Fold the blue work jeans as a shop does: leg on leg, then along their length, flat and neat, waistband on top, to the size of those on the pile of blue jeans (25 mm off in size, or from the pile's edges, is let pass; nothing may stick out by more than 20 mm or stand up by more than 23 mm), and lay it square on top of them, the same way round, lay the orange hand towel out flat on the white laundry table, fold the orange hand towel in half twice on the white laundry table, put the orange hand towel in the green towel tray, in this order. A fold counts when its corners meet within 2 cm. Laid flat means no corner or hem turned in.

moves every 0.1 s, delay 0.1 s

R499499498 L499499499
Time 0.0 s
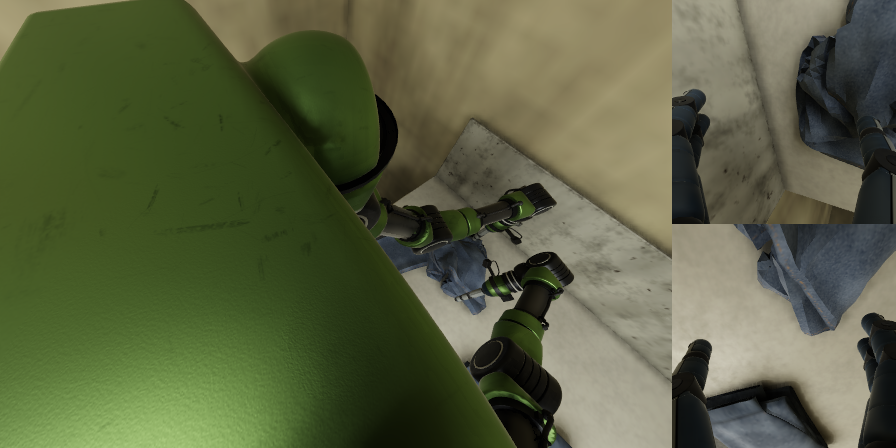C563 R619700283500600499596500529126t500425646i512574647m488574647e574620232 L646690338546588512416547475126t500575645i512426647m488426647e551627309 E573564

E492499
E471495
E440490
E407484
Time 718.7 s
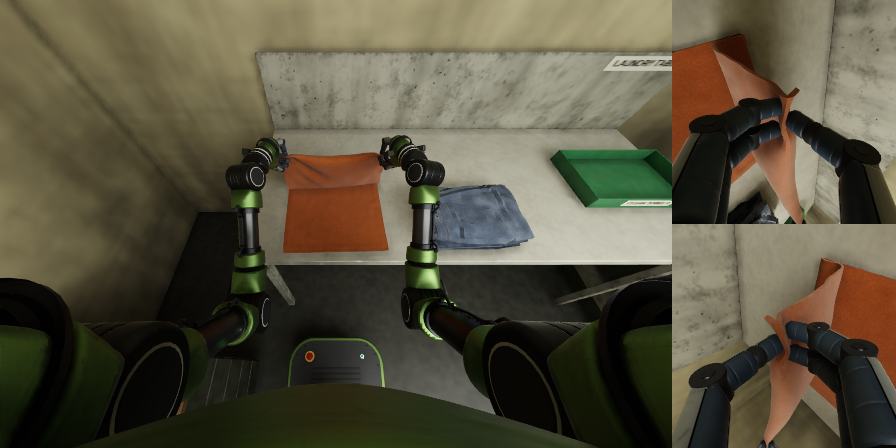C557 R539630405477570567522571433000t500491643i512509645m488509645e552646279 L453632403518570569519428567001t500510643i512492644m488491644e440647278 E500557

R501521476498500499500 L500522476499500500500
R500521476 L500522475498500500500
R500522476 L500522475
R501522476499500500500 L501522476
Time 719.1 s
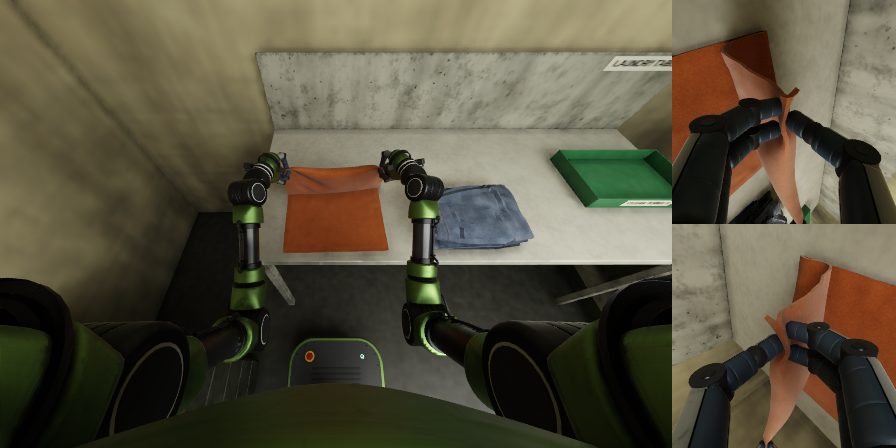C557 R539638397478572566523570432000t500491643i512509645m488509645e552649271 L453640396518571568519429568001t500510643i512492644m488491644e440650269 E500557

R501523476 L501523477
R501523476 L501523477499500501500
R501524476 L500523476
R500524476499500500500 L499523475
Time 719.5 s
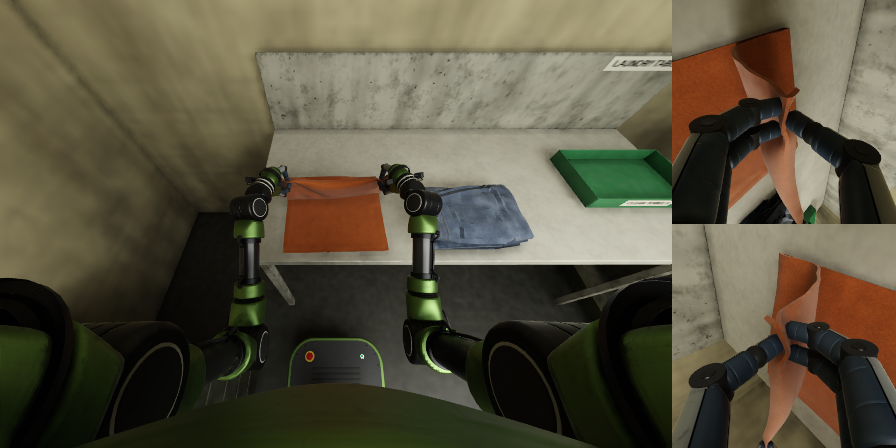C557 R539645390478572566523569432000t500492643i512509645m488509645e552652262 L454647388518571568519430569001t500510643i512492644m488491644e440652260 E500557

R501523476 L499522476499500500500
R501521476 L500522476
R501522476499500500500 L500522476
R501523476 L501522476
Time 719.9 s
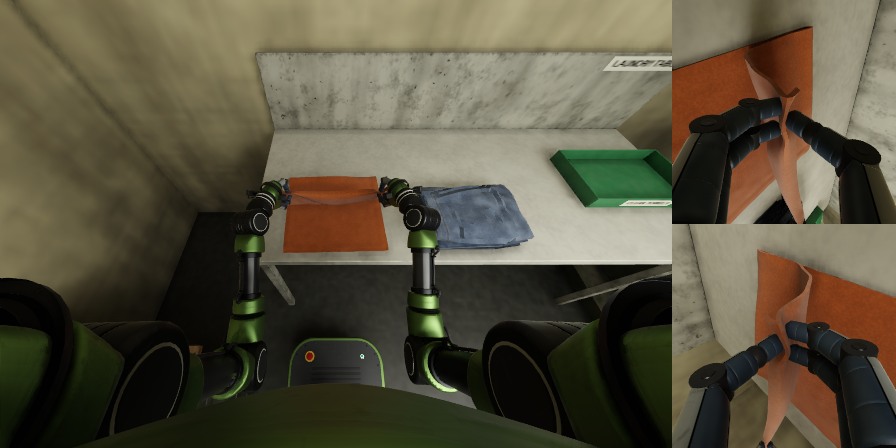C557 R540653382478573565523569431000t500492643i512509645m488509645e551653252 L453655381518572567519431570001t500510643i512492644m488491644e440653250 E500557

R500523476 L500522476499500500500
R501523476499500499500 L500522476
R501522476 L500523476
R501522476 L500523476
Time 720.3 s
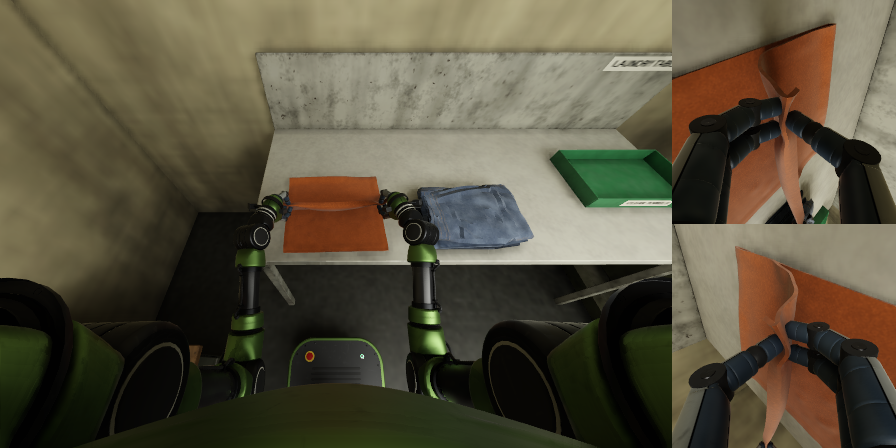C557 R540661375478573564523568430000t500492643i512509645m488509645e551654243 L453662373518573566519432570001t500510643i512492644m488491644e440653241 E500557

R502522476 L500523476499500500500
R502522476 L501523476
R502520478499500500500 L501521478
R501518481 L501519481
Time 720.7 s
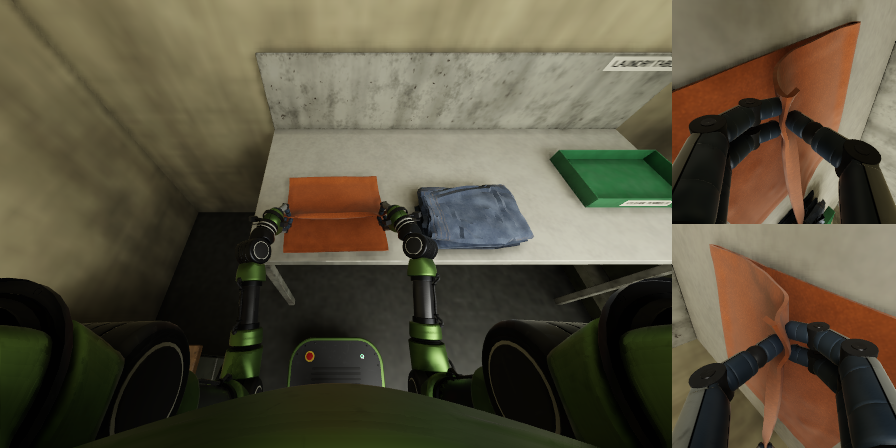C557 R540668367478574564524567430000t500492643i512509645m488509645e550653234 L453670366518573566519432571001t500510643i512492644m488491644e441653232 E500557

R501514485 L501515485
R500510489 L501511489499500501500
R500506493 L500506493
hold
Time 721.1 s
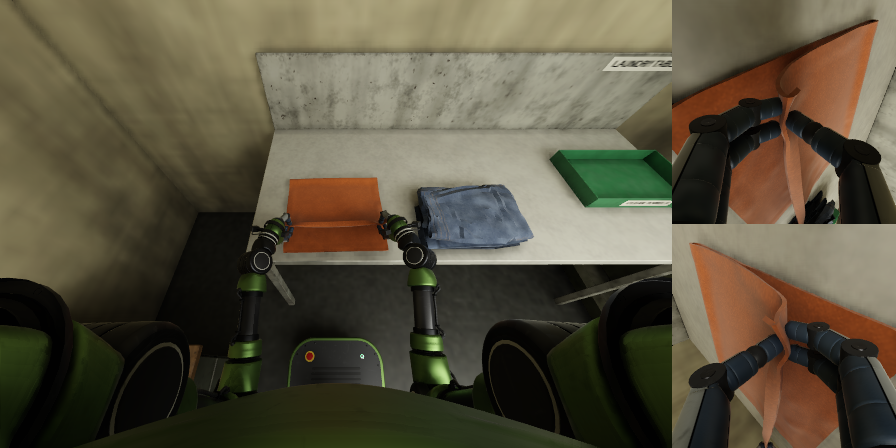C557 R540673362478574563524567429000t500492643i512509645m488509645e550652229 L454676361517574565519432571001t500510643i512492644m488491644e441652227 E500557

L500500498500500500500
hold
hold
R500496501 L500497501
R499493504 L500493504
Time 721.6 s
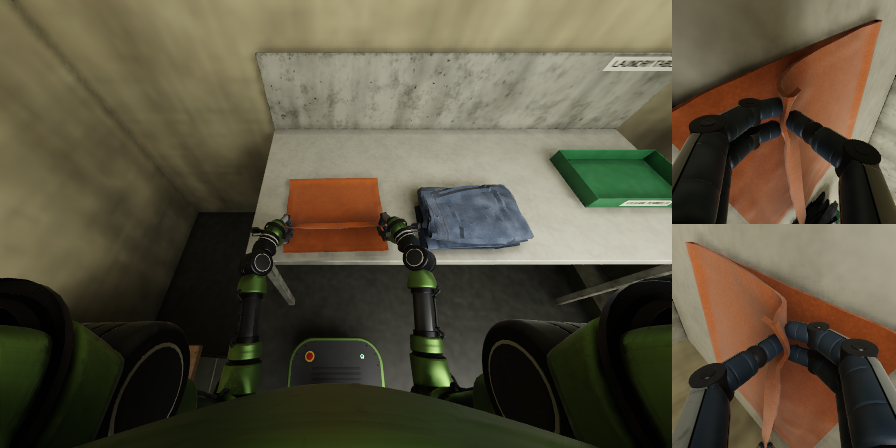C557 R540674362478575563524567429000t500492643i512509645m488509645e550652228 L454676360517574565519433572001t500510643i512492644m488491644e441651226 E500557

R499488508501500500500 L500488508501500500500
R499484511 L500483511
R499478515 L499478515
R499474517501500500500 L499474517502500499500
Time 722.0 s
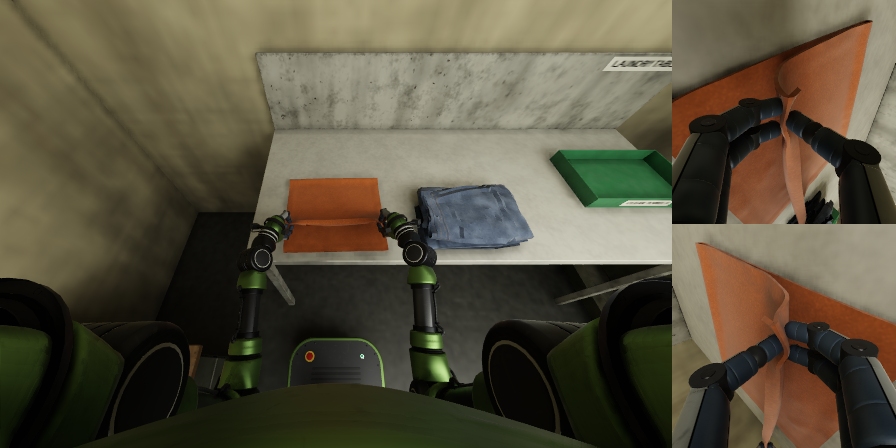C557 R540671365478574564524567430000t500492643i512509645m488509645e550653231 L454673363517574565519432571001t500510643i512492644m488491644e441652228 E500557

R499471519502500501500 L498472519
R499471520 L498470519
R499470520502499501500 L498470519502500500500
R500470521 L498470519
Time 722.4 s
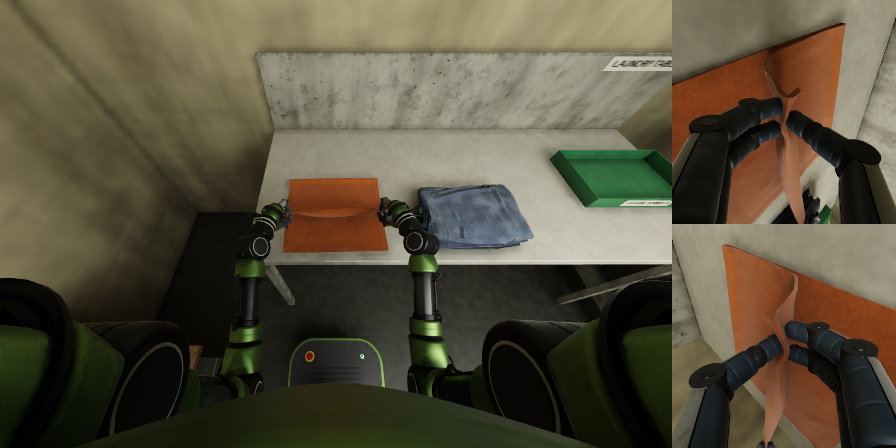C557 R540662371478573565523568431000t500492643i512509645m488509645e550653238 L453664369518573566519431570001t500510643i512492644m488491644e441653235 E500557

R500471521502500500500 L499470519
R499471521 L499470519501500499500
R498471521 L499470520501500499500
R498471521501500500500 L499470520
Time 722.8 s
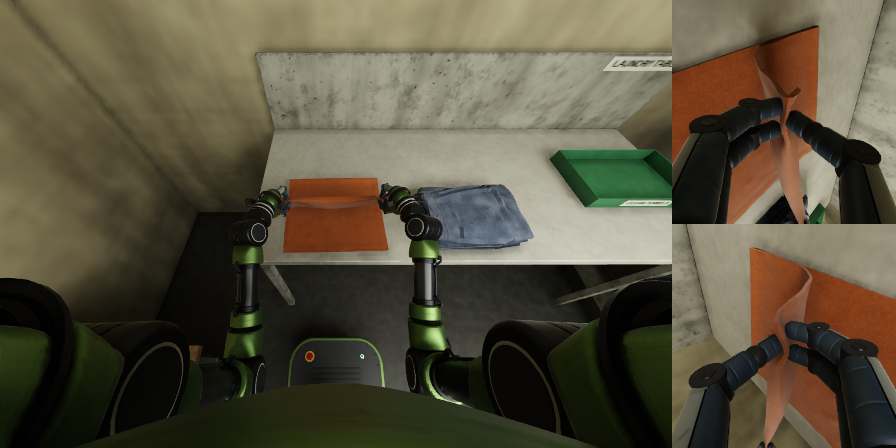C557 R539652378478572566523569432000t500492643i512509645m488509645e551653247 L453654376518572567519430569001t500510643i512492644m488491644e440654244 E500557

R499471520 L499470521502500500500
R499471519501500501500 L500470521
R499470518 L500471521
R500470519502500501500 L500470520501500500500
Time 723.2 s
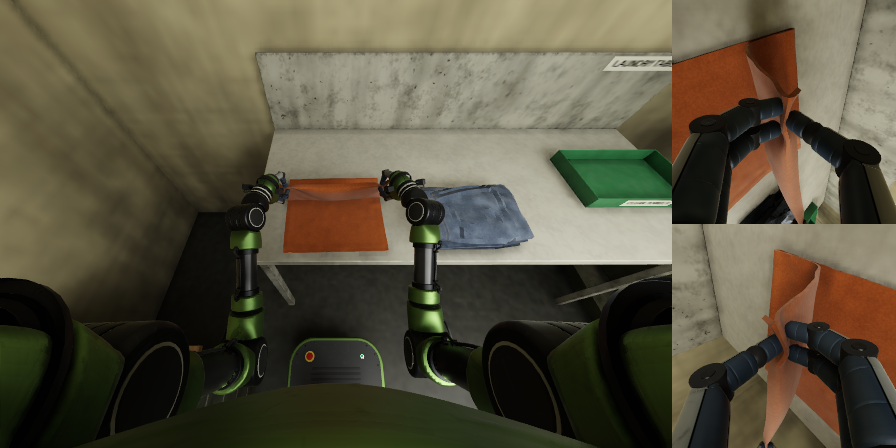C557 R539643385477571566523570432000t500492643i512509645m488509645e551653256 L453645383518571568519429568001t500510643i512492644m488491644e440653254 E500557

R499470520 L499470520
R499471521 L498470520501500499500
R500470520501500500500 L498470520501500499500
R500471518 L498472519502500500500
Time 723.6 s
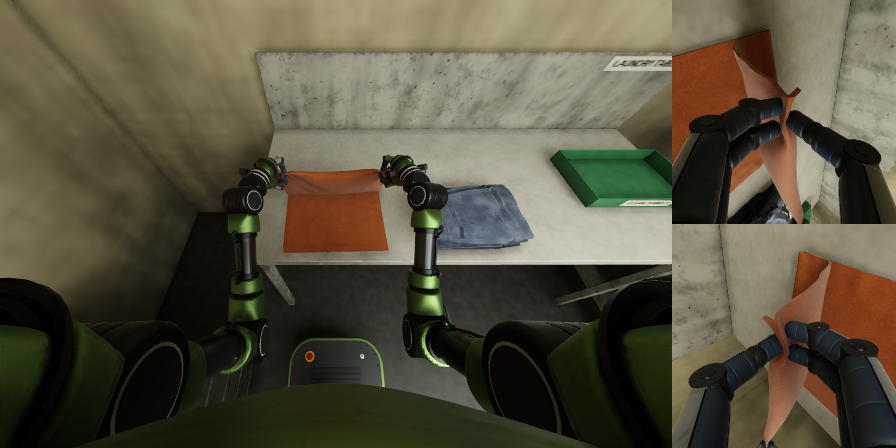C557 R539634392477570567523571433000t500491643i512509645m488509645e552651266 L453636390519570569518429568001t500510643i512492644m488491644e440652264 E500557

R501478511501500500500 L499479512
R501489502501500500500 L500489503501500500500
R501503490 L501502491
R501514481 L502513482
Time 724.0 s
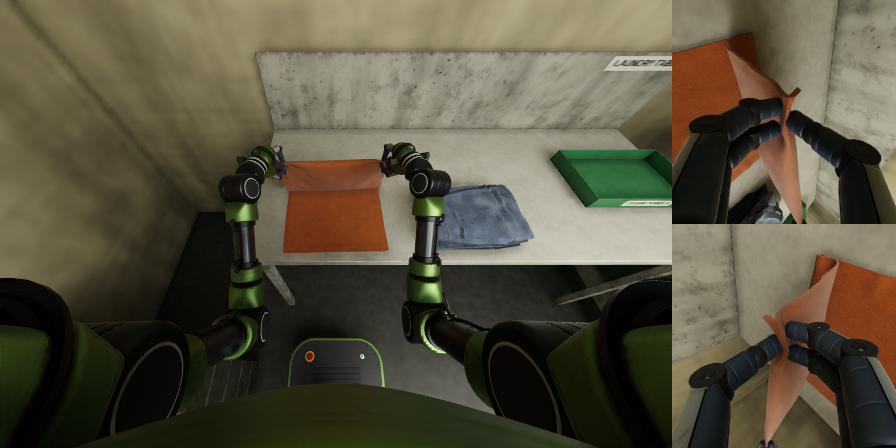C557 R539628395477570568523572434000t500491643i512509645m488509645e552649273 L452630394519569570518428567001t500510643i512492644m488491644e440650271 E500557

R501521476500500500500 L502520476500500500500
R502524474 L502523474
R501526474499500500500 L502524474499500500500
R501526475 L501526475
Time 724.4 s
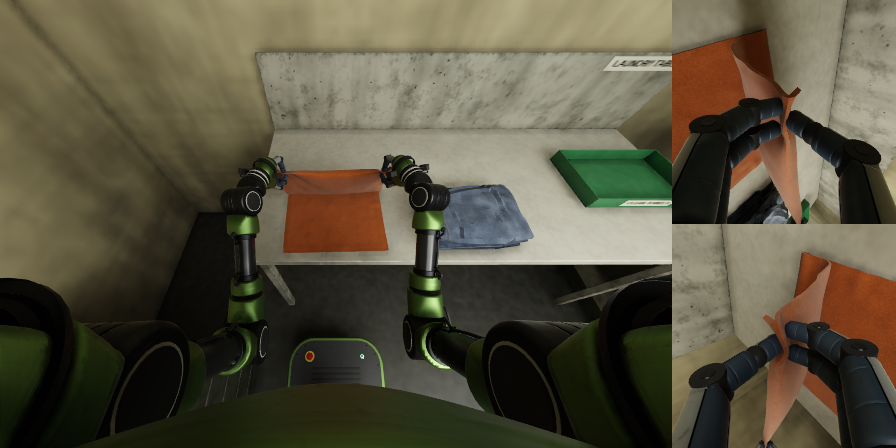C557 R539634388477570568523572434000t500491643i512509645m488509645e552651265 L453636387519569570518428567001t500510643i512492644m488491644e440652263 E500557

R500526475499500499500 L501526475
R500525475499500499500 L501525474499500500500
R500525475 L500524474499500501500
R501525476498500500500 L500525474
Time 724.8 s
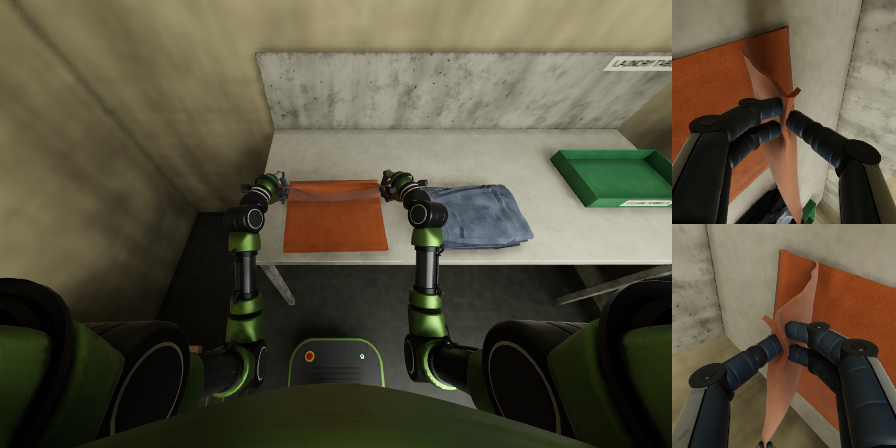C557 R539643380477571567523571433000t500492643i512509645m488509645e551653254 L453644379519570569518429568001t500510643i512492644m488491644e440653252 E500557

R502525476 L500525475499500500500
R502525475 L501525475498500500500
R502525474499500500500 L500525475
R501525474499500499500 L500525475
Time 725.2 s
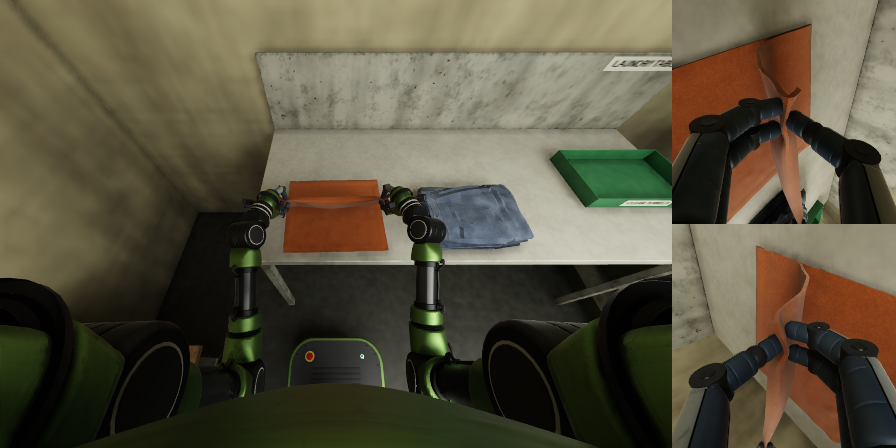C557 R540652373477572566523570432000t500492643i512509645m488509645e551654244 L453653371518571568519430569001t500510643i512492644m488491644e440653242 E500557

R501524474 L500525475499500500500
R501525474499500499500 L500525475499500500500
R501526474499500500500 L500526475
R501526474 L501526474499500501500
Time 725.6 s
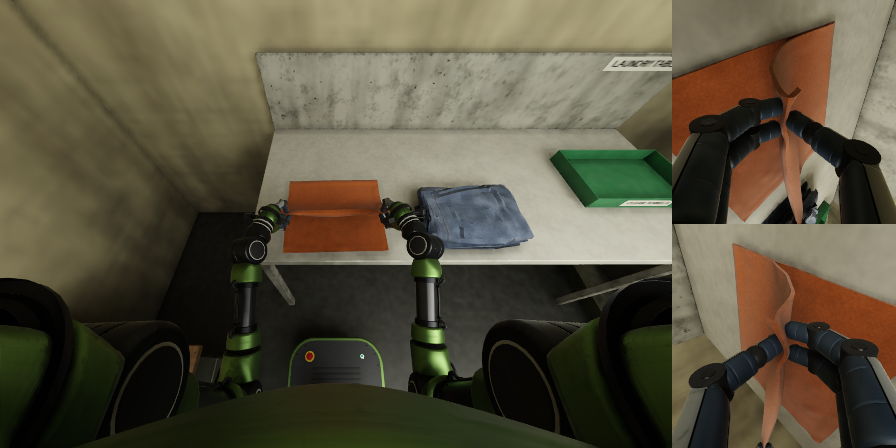C557 R540660365478573565524569431000t500492643i512509645m488509645e550653234 L453661363518572567519431570001t500510643i512492644m488491644e441653232 E500557

R501525475499500500500 L500526474499500501500
R500524476 L500525473
R500521479499500499500 L499522476499500500500
R500519481 L500519479499500500500
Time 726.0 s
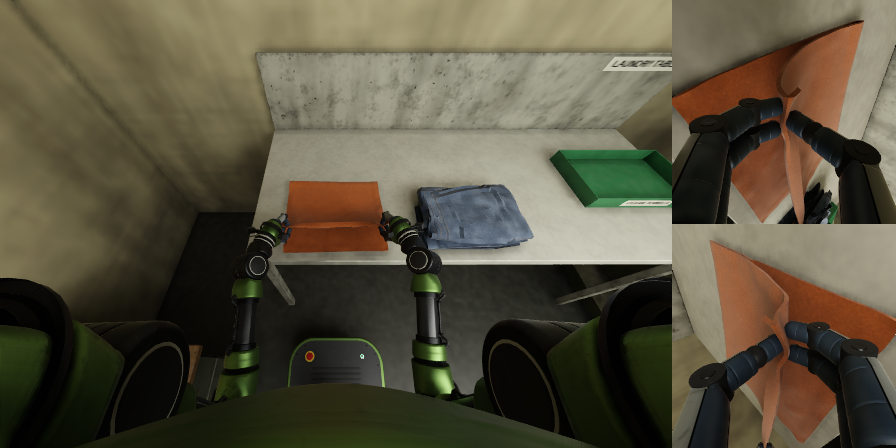C557 R540668357478573564524568431000t500492643i512509645m488509645e549651225 L453670355518573566519432570001t500510643i512492644m488491644e441651222 E500557

R501515485499500499500 L500515484
R500512487 L500512488499500500500
R500507492499500500500
R500503495 L500503496
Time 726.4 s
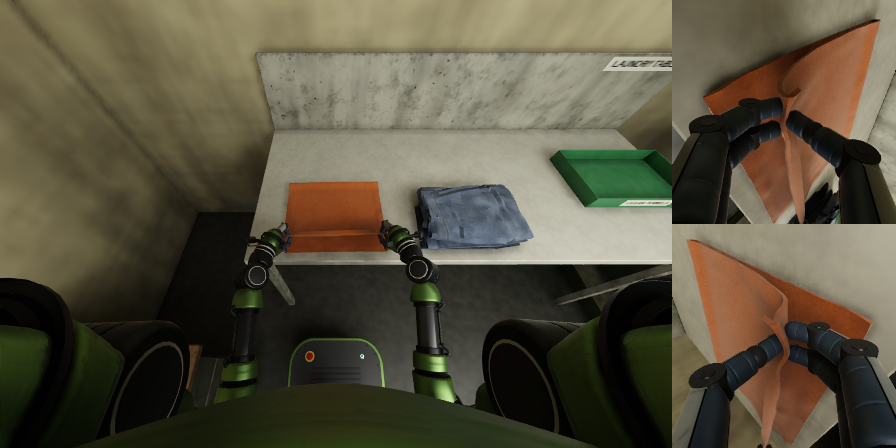C557 R540673352479574563524567430000t500492643i512509645m488509645e549650219 L453675350518574565519432571001t500510643i512492644m488491644e441649216 E500557

hold
L500500499
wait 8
R501501499 L500500499
R501502498 L501502498
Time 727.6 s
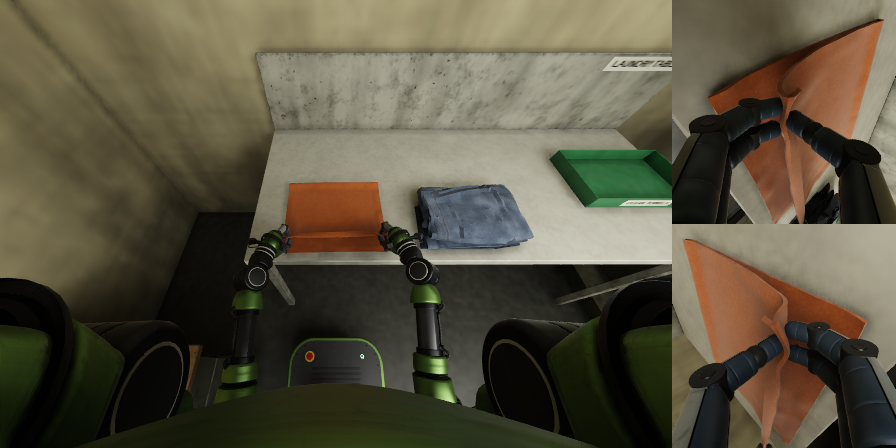C557 R540674352478575563524567430000t500492643i512509645m488509645e549650218 L453675350518574565519433571001t500510643i512492644m488491644e441649215 E500557

R501504497 L501504498
R500505497499500500500 L501505498499500501500
R500507496 L501507497
R500508495499500500500 L501508497498500501500
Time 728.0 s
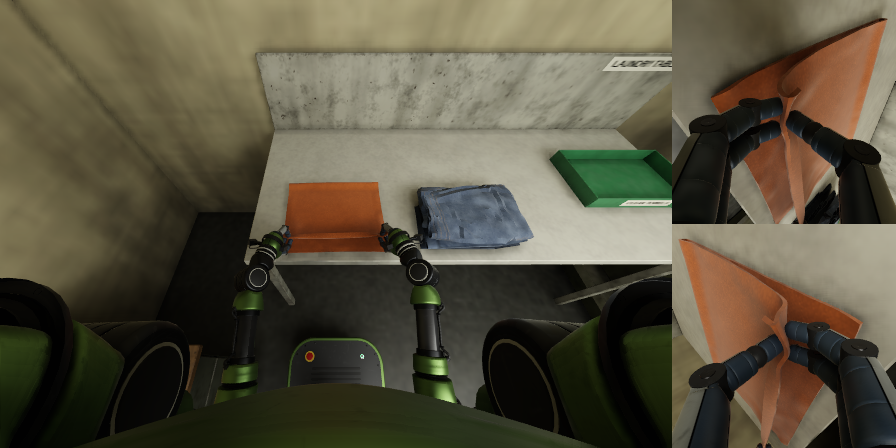C557 R540675351478575563524566429000t500492643i512509645m488509645e549650218 L453677349517574565520433572001t500510643i512492644m488491644e441648215 E500557

R501510495499500500500 L501510496
R501511495499500499500i500489495 L501510495
R501510496499500499500 L501510495499500501500
R500508496 L501508496
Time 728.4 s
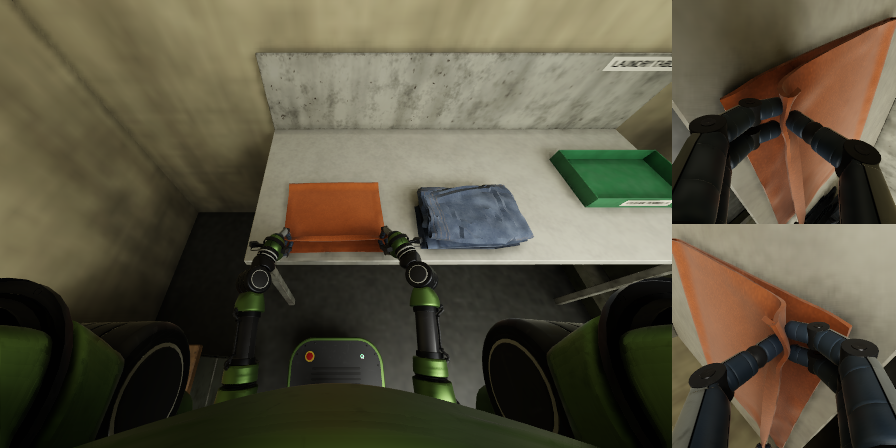C557 R540679350479576562525565428000t500492643i512509645m488509645e548649217 L454680348517575563520434573001t500510643i512492644m488491644e441648215 E500557

R500506497499500500500 L500506497499500501500
R500504497499500500500 L500505498
hold
R500501498
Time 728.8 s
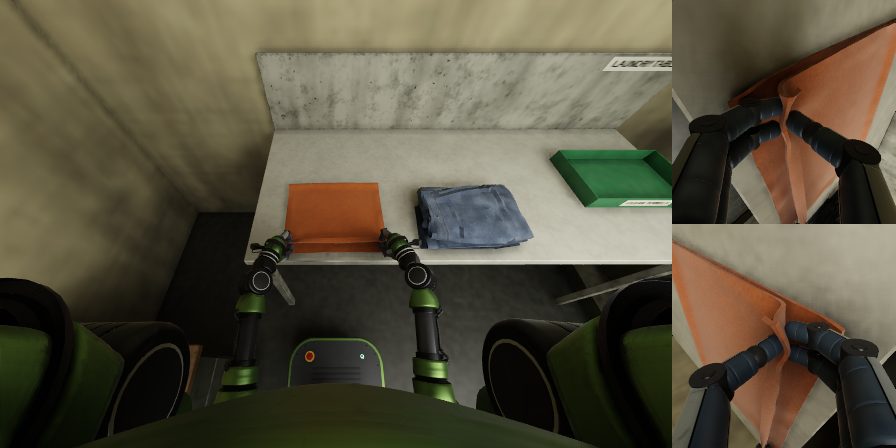C557 R540681349479576561525564428000t500492643i512509645m488509645e548649216 L454682347516576563521435573001t500510643i512492644m488491644e440648214 E500557

hold
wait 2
R500499501t500512494i500491496m500491496 L500499500t500488495i500508497m500508497
R500498502t500504498i500497499m500498499 L500498501t500496498i500501499m500502499
R499497502t500492501i500508501m500508501 L500497502t500508502i500491502m500492502
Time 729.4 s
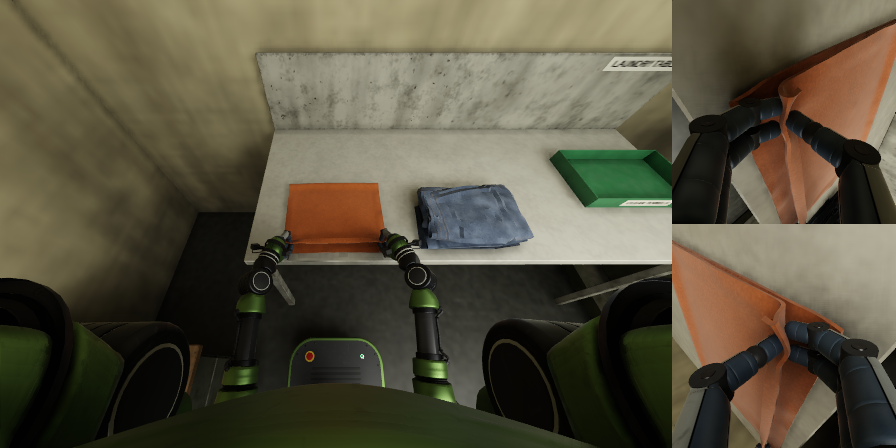C557 R540681349479577561525564427000t500491643i512509645m488509645e548649216 L454683347516576563521435573001t500510643i512492644m488491645e440648214 E500557

R499497503t500491502m500508502 L501496503t500509502m500492502
R499497503t500481502i500517501m500517501 L501497503t500518502i500483502m500483502
R499497503t500486502i500512501m500512501 L501497503t500513501i500488501m500488501
R499497503t500491500m500508500 Lt500508500m500492500
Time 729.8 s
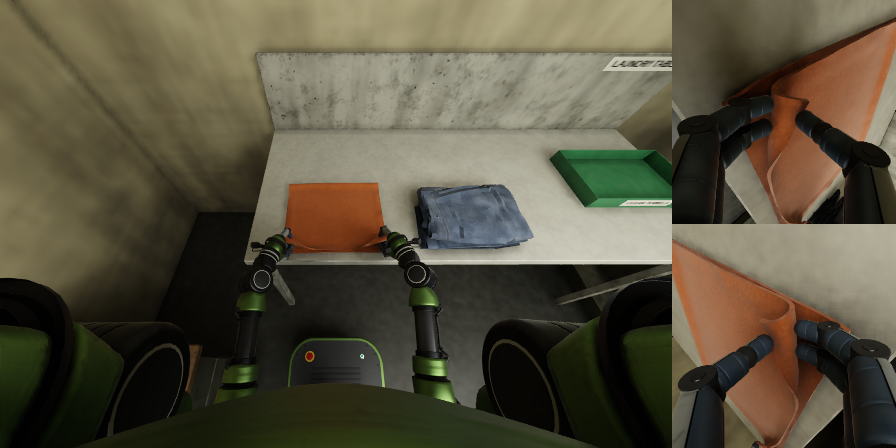C557 R540680350479577561525564427025t500478645i512520646m488520646e549649217 L454682349516576563521435573025t500522645i512480646m488480647e440648215 E500557

R499497502t500498500i500502500 L500498502t500502500i500498500
L500498501
L500498501
R500499500
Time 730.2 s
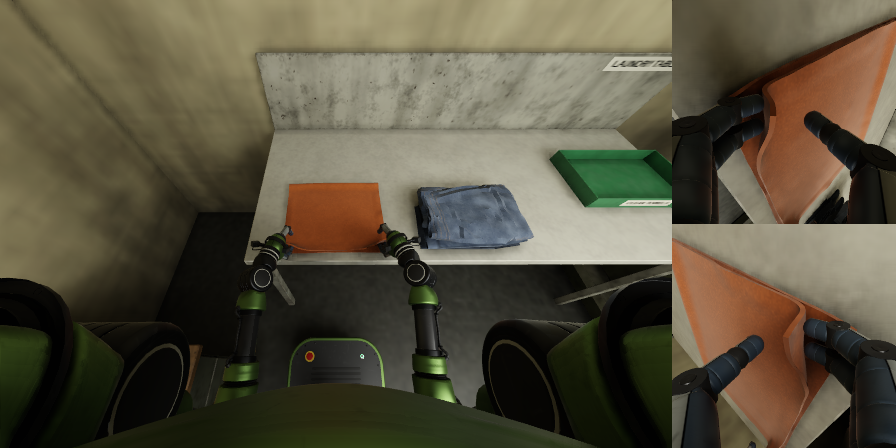C557 R540680351479577561525564427035t500473645i512525647m488525646e549650218 L454681349516576563521435573035t500527645i512475647m488475646e440649216 E500557

hold
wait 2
R501499497 L499500498
R501499495 L498500495
R503499492 L497499492
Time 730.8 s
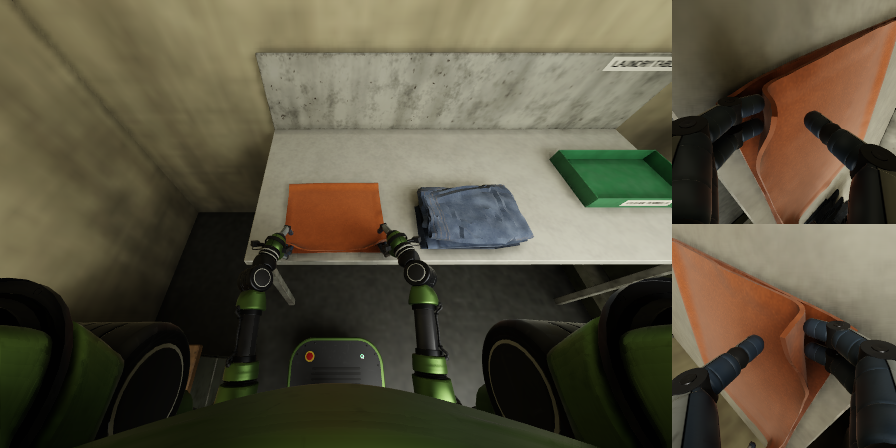C557 R540679351479577561525564427035t500474645i512525647m488525646e549650218 L454681349516576563521435573035t500527645i512475647m488475646e440649216 E500557

R504499490 L495498490
R506499487 L494498487
R508499484 L493499485
R509499483 L492500484
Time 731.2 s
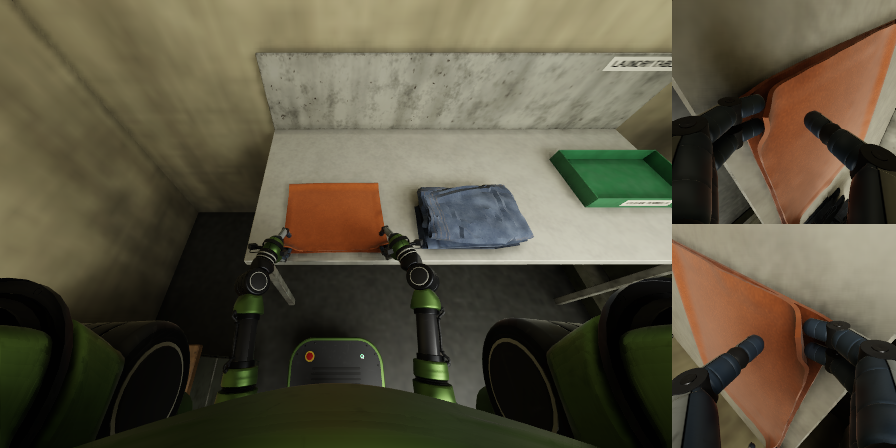C557 R541679347479577561525564427035t500474645i512525647m488525646e548649215 L452681346516576563521435573035t500527645i512475647m488475646e441648213 E500557

R509499483 L492499484
R508499485 L492499485
R506499487 L494498487
R505499489 L495500489
